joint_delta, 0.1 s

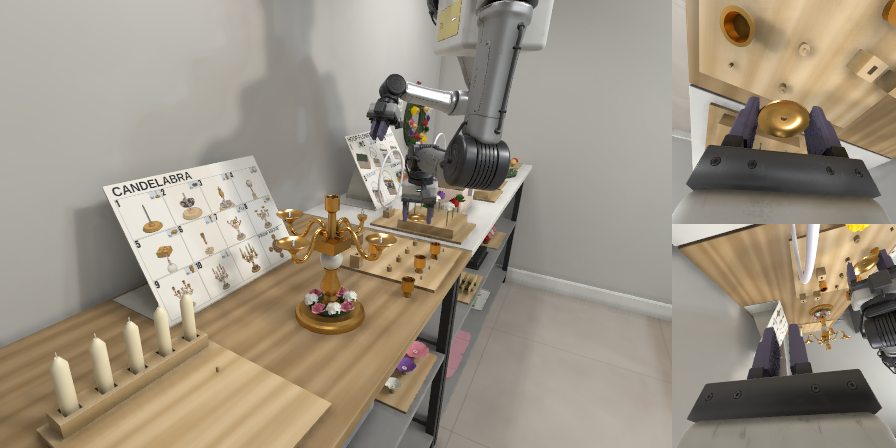R joints -38 23 12 140 52 -79 -49, 222 -255 300, 28 49 -82, -86 50 0, 15. L joints 5 14 -84 100 7 -86 -19, 113 -25 99, 0 0 -100, 97 -22 0, 57. Torso joints 634. Base. Camera 333 1071 473, 1 -94 -34, -100 -2 2

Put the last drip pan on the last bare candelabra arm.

R501500499500499500501500 L514542517592522444492494 B500500500
